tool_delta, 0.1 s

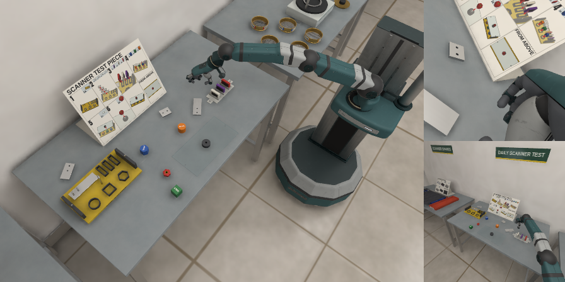R -3 1214 1092, 1 100 0, -100 1 9, 30, tips 16 16 107, 16 79 108, 6 44 74. Base. Camera 1301, 4 85 53, 100 -5 0

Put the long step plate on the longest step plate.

R538505512500500495499t500500500i500500500m500500499 B500500500
